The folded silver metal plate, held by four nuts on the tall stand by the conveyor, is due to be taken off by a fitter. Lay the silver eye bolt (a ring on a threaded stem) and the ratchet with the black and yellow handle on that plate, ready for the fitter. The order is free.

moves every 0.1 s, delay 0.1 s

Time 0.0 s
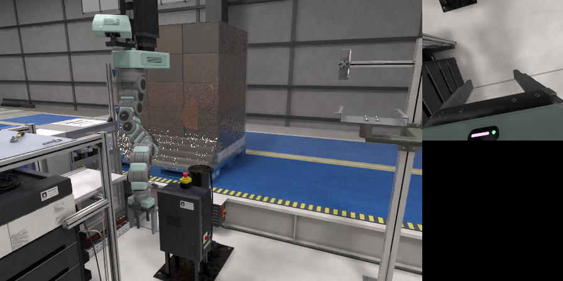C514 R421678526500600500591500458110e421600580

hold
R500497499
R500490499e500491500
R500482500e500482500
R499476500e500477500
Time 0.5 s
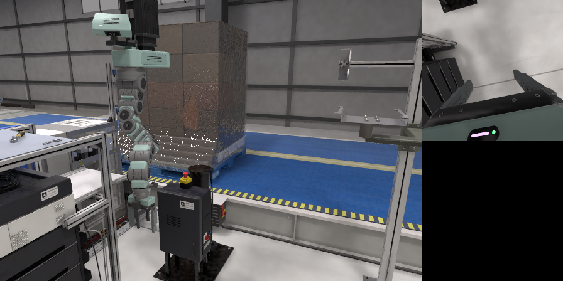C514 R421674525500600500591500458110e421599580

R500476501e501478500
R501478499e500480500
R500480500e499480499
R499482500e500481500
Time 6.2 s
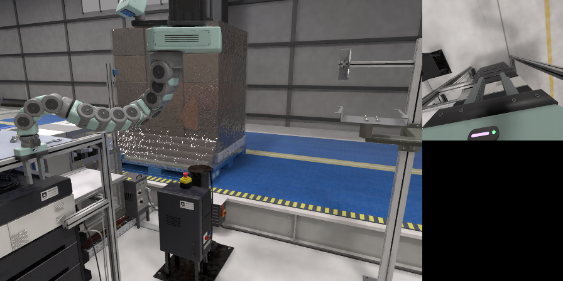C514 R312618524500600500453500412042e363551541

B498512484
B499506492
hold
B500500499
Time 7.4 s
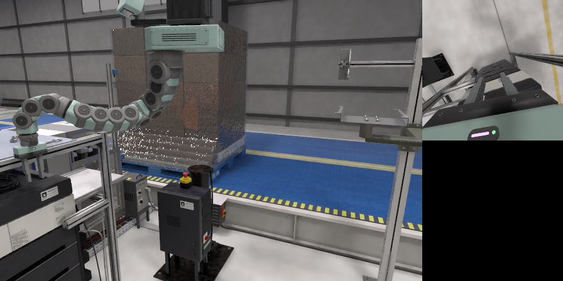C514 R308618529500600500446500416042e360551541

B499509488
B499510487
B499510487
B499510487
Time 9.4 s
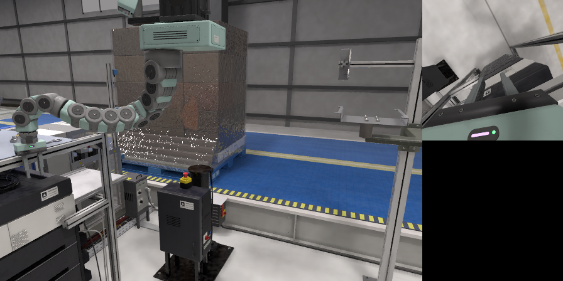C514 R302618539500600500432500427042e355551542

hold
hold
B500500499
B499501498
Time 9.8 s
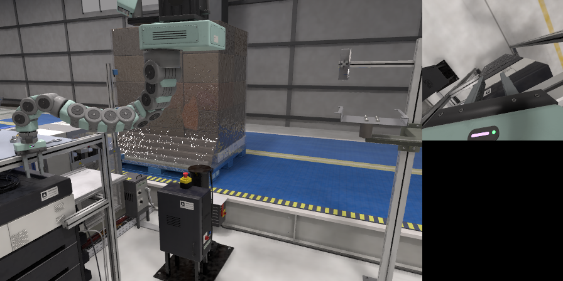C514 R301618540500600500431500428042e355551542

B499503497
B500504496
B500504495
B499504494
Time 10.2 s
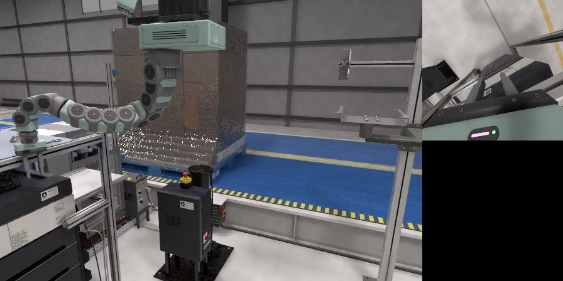C514 R301618540500600500430500428042e355551542

B499504494
B500505494
B500505494
B499504494
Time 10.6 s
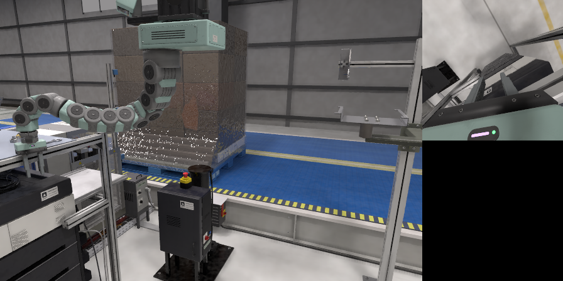C514 R301618541500600500429500429042e354551543

B499504495
B500503496
B500502497
hold
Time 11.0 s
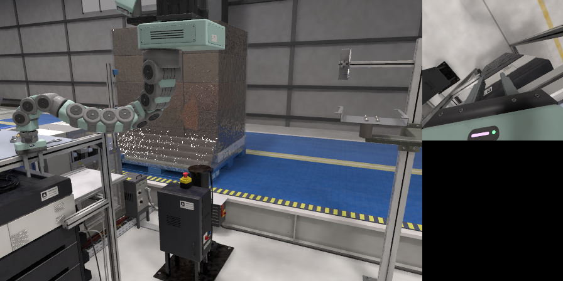C514 R300618542500600500428500431042e354551543

hold
hold
R500500500
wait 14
B498500500
B488500500
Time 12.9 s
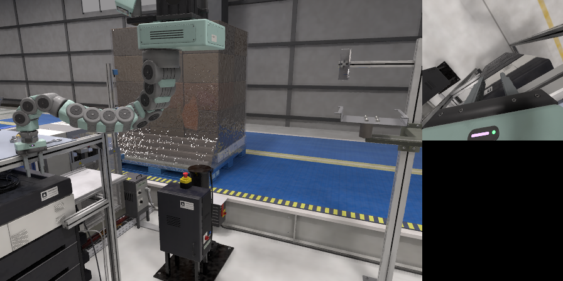C514 R300618543500600500428500431042e354551543

B473500500
B464500500
B467500500
B480500500
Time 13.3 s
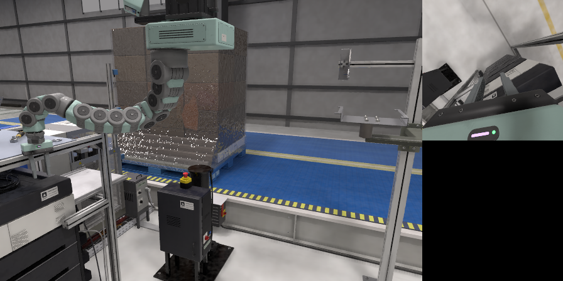C514 R311618538500600500428500431042e363551539

hold
hold
hold
hold
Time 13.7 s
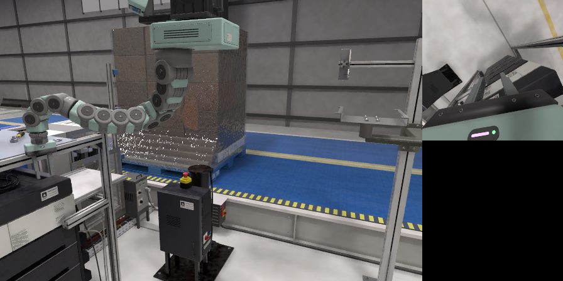C514 R314618537500600500428500431042e368551537

hold
R499499499
R494496496500501500500e494495505
R487491493500503500500e487490509
R478483489500505500500e477483511
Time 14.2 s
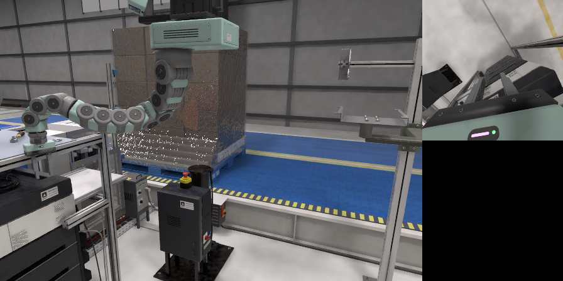C514 R313618536500600500428500431042e366550538

R473476483500506500500e470476507
R474465485500509501500e472465507
R479455488499511501500e476455510
R487452493499511500500e482448514
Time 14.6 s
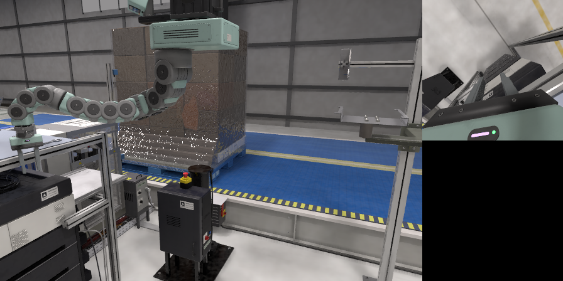C514 R303607530500600501421500439042e355540542

R491452497500511500500e487443514
R492456508500513500500e491444515
R491460516500514500500e492447518
R492468530499515500500e495461523
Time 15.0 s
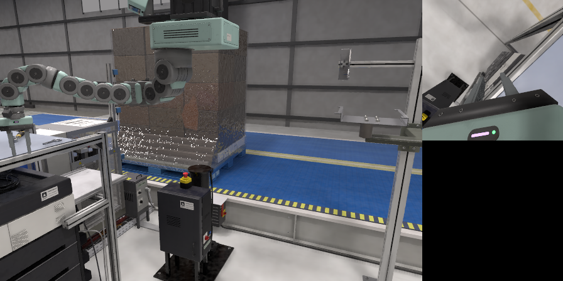C514 R298587530500600501412500453042e349517547

R494477541499516500500
R495482549500516500500e499484531
R496483549500516499500e499482530
R498485549500516499500e499484529
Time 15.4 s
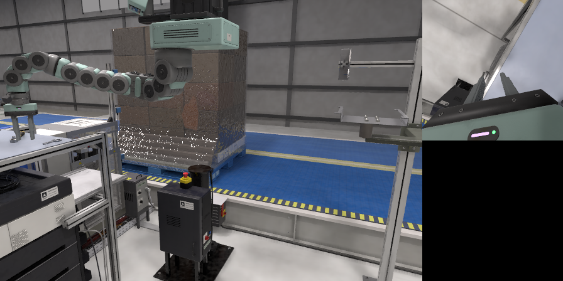C514 R295576546499600500403499475042e348505559

R500489548500516499500e500491528
R501492548501517500500e504492528
R503495548501518500500e506495529
R505495545500517500500
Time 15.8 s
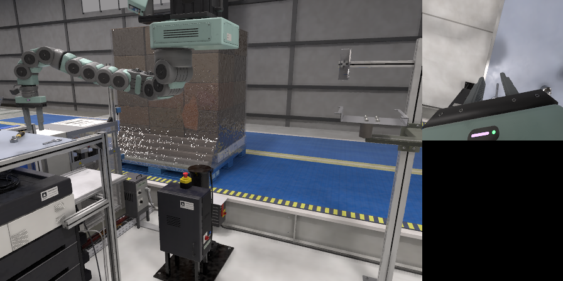C514 R295571567500600500400500500042e349500572

R506495540500515500500
R506497533500512500500e505490520
R504497523500508500500
R503497513501504500500
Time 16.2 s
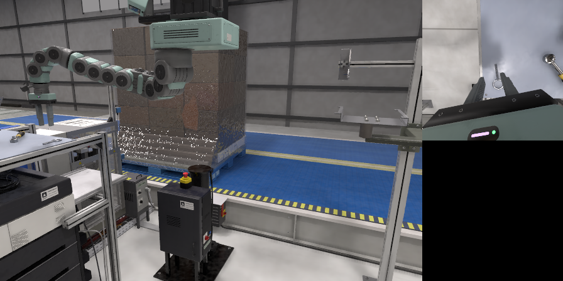C514 R297569583500600500402500522042e352498582

R501499503
hold
hold
R497508501
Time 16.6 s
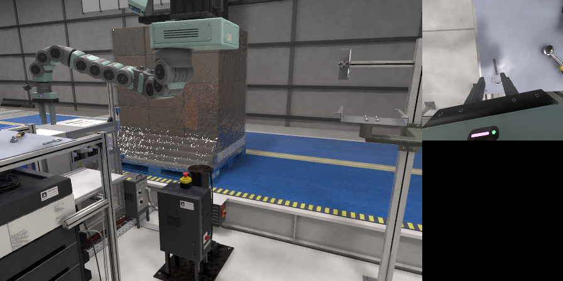C514 R298568587500600500403500525042e353496584

R494518502500501500500
R492533502
R491544504500501500500
R494543503
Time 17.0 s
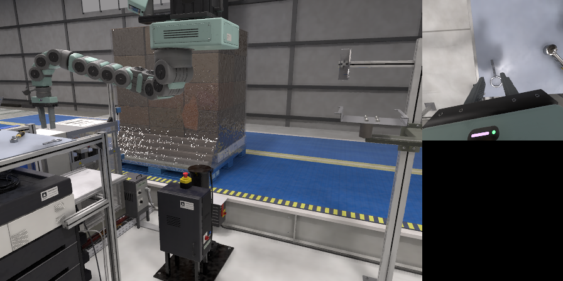C514 R296574587500600500403500526042e350500583

R496534502
R499524501e501519502
R500516501e502519502
R499507500500500501500
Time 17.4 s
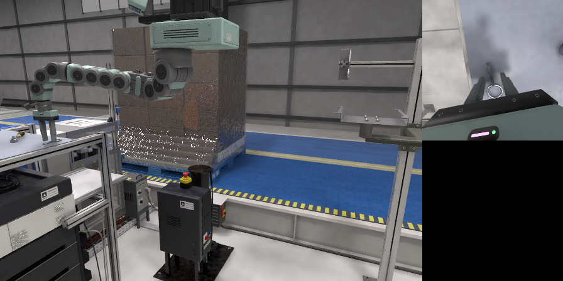C514 R295591589501600500404501527042e348510583

hold
hold
R500501500500500500485
hold
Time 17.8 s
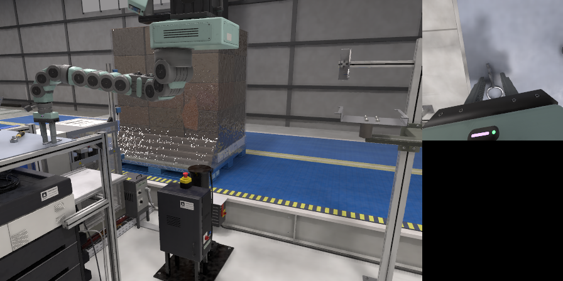C514 R295593589500600500404500527041e349512584

R500500500
R500500500
hold
hold
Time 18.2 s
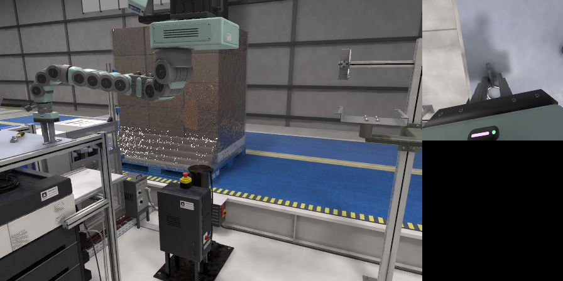C514 R295593589500600500404500527026e349512584

R500500500500500500474
hold
hold
hold
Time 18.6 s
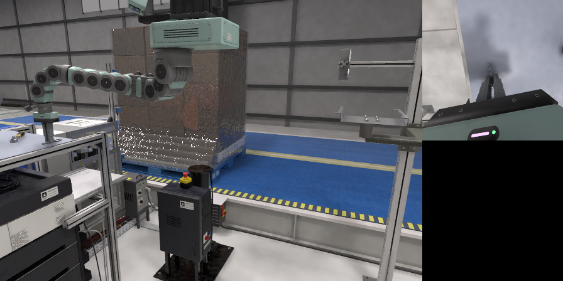C514 R295593589500600500404500527009e349512584

R500499500
R500492500
R500483499500499500500
R499473500500497501500
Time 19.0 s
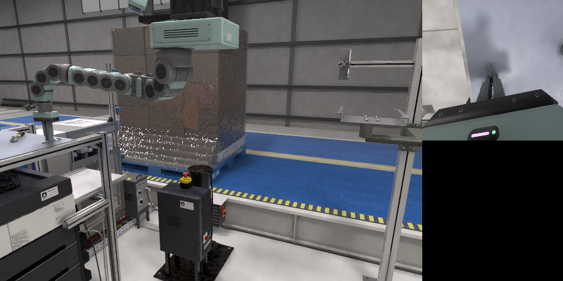C514 R294590589500600500404500527007e349511584

R499468500500493501500
R498469501501488502500
R499474501501484503500
R500478501501482503500
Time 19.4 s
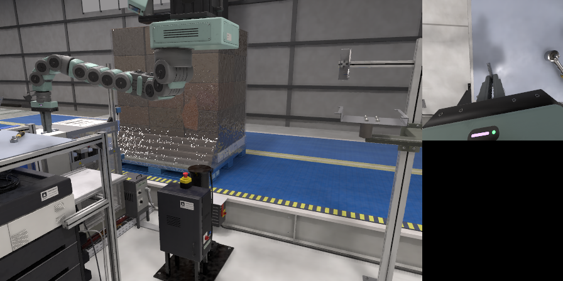C514 R294578589497600501401497513007e350505584

R499480500501482503500
R498479500502483503500
R498479500502483503500
R499480500502482503500
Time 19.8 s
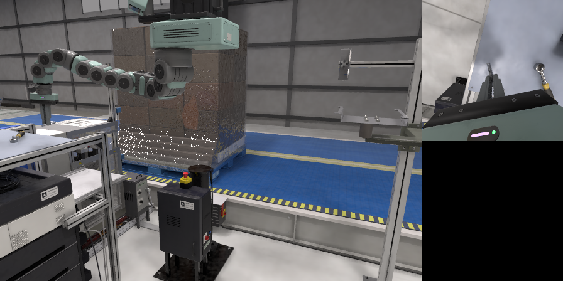C514 R293569589492600502401492487007e353502585

R500480501503482502500
R500479501503482502500
R498478501503483503500
R498477500503483503500
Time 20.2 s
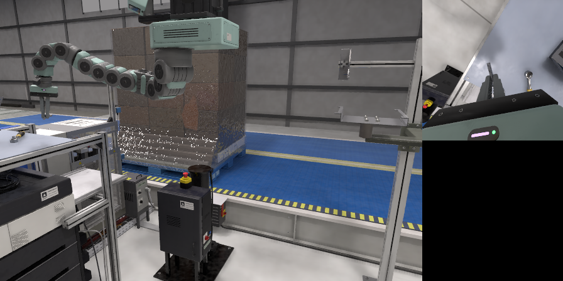C514 R293560589487599504409489461007e356498586

R498475499503482503500
R499478501504483502500
R500482501504485502500
R500487500503488502500
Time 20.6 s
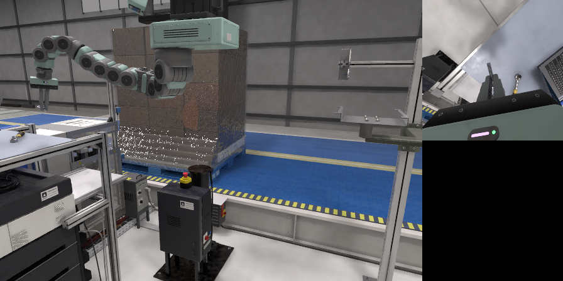C514 R293550589482598505422489439007e358493586

R501492501502492501500
R501496501
R500498500500499500500
hold
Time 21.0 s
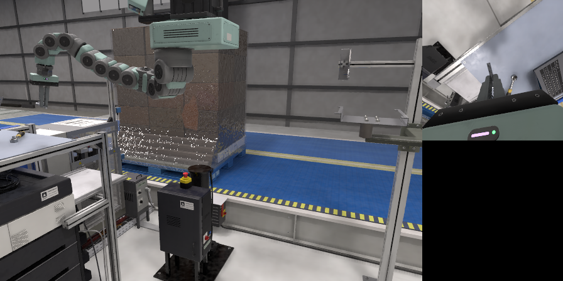C514 R293547589480598505429489431007e359492587

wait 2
B498499499
B495497496
B491494493
B487492491
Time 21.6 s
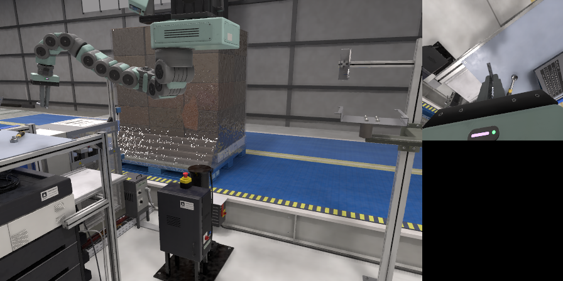C514 R294547590480598505428489431007e360491587

B483490489
B479488486
B476485483
B473483481
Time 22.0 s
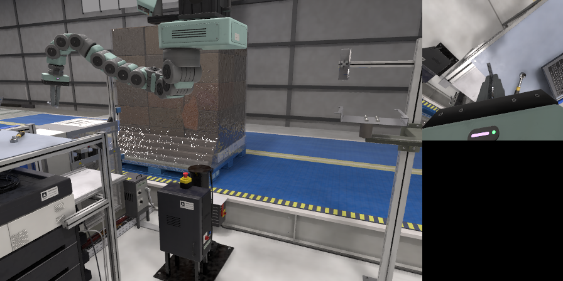C514 R304547598480598506426489434007e371491593

B469482479
B465480476
B462478474
B460476472
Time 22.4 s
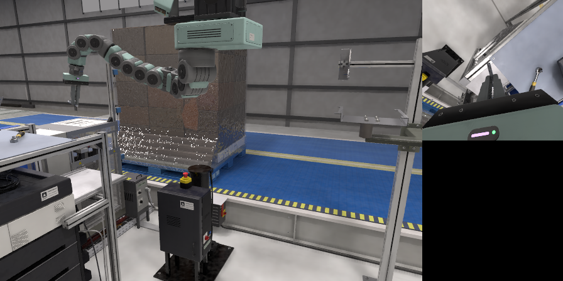C514 R325547611481598507422489439007e390491602

B457475470
B454473468
B451472466
B448471464
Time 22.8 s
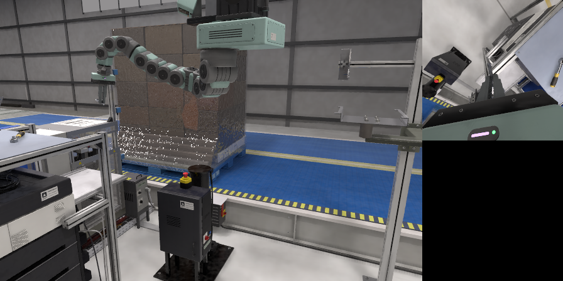C514 R354547628481598509417489446007e419491613

B446469463
B444468462
B443467461
B441466459
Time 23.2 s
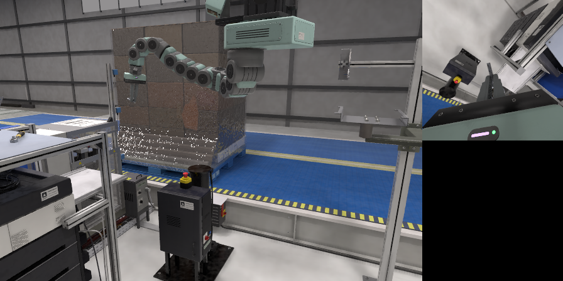C514 R393547645482598511411489456007e456492623

B439466458
B438465458
B437464457
B437464456
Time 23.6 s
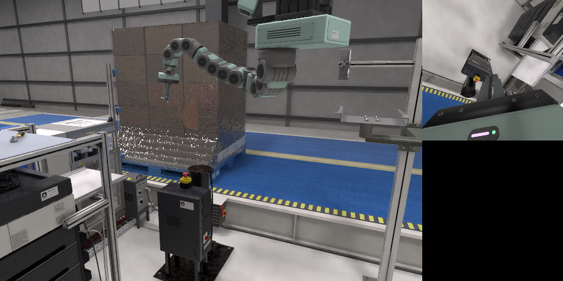C514 R439547659484598513406489468007e498492628

B436464456
B436464456
B435464456
B436464456
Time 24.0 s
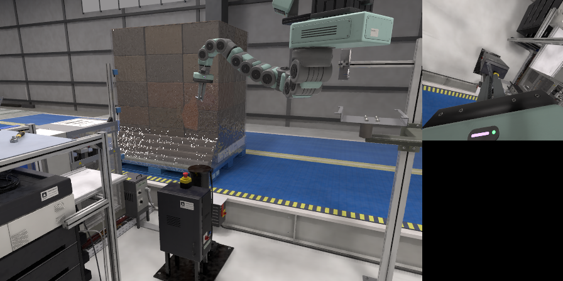C514 R489547667486598515402489481007e543492629

B436464456
B437464457
B438465458
B439466458
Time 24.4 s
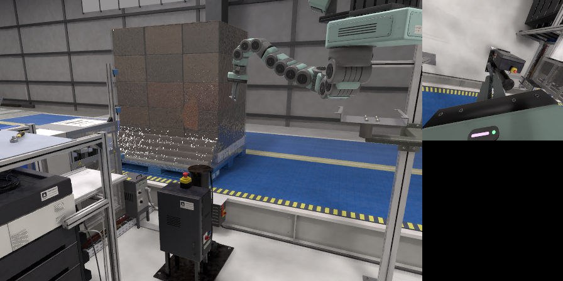C514 R539547668488598517401489494007e588492623

B440466459
B442467460
B444468462
B446469463
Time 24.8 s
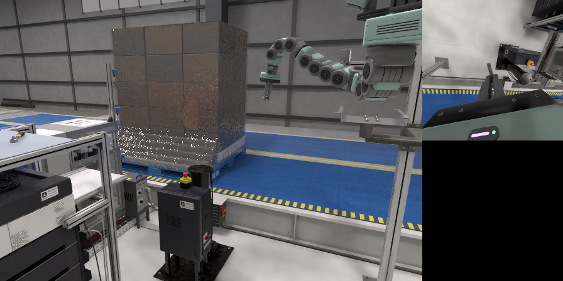C514 R586547662490598518401489507007e628492611

B448470464
B451471466
B453473468
B456474469
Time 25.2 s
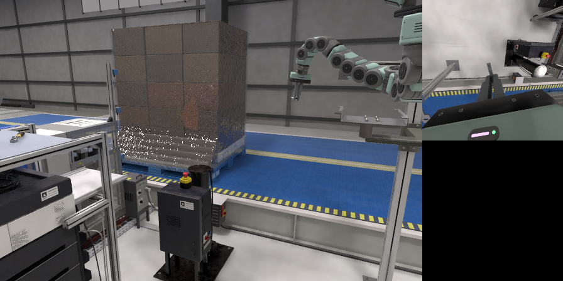C514 R626547653492598519402489518007e663492597

B459476471
B462478473
B465480476
B468481478
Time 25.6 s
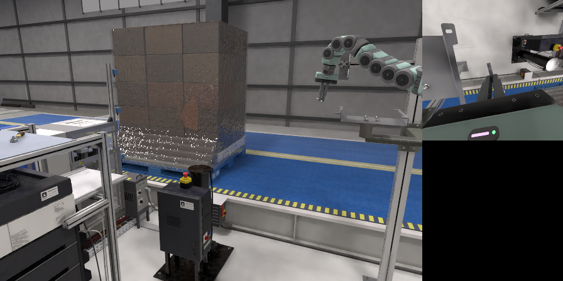C514 R658547642494598520404489527007e689492584

B471483480
B475485483
B479487486
B483489488
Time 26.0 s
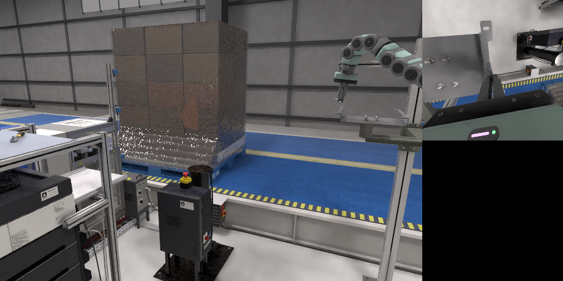C514 R679547633496598520406489533007e706492573

B486492490
B490494493
B494496495
hold
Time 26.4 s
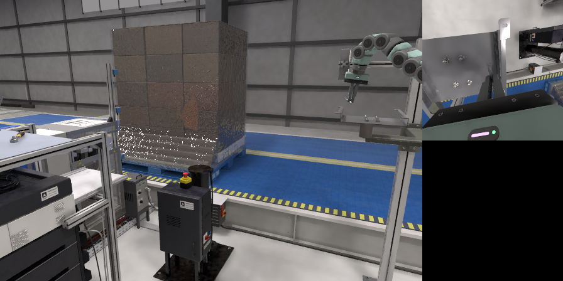C514 R689547628496598520407489535007e715492567

hold
hold
hold
hold
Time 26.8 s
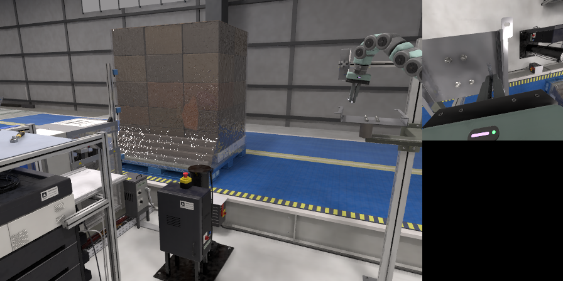C514 R690547627496598520407489536007e716491566

R501504496499502500500
R502512493497504500500
R503524489494506500500
R502532488491507499500
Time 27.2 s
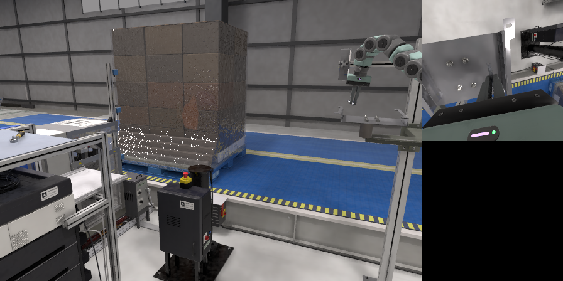C514 R691551625497598517409490540007e716493566

R501536490490505499500
R500534493490502498500
R501526496492500498500
R499516498496499499500e493496505
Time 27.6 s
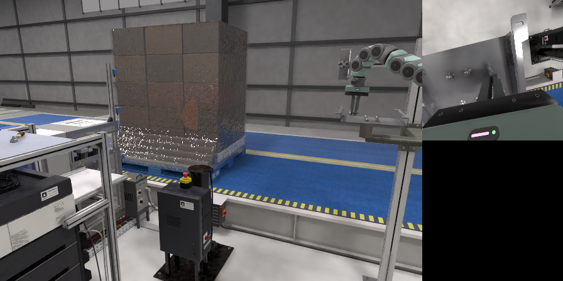C514 R691566621499600502411498546007e714498569

R500510500499500499500
R501509500
R500505500500500500500
hold
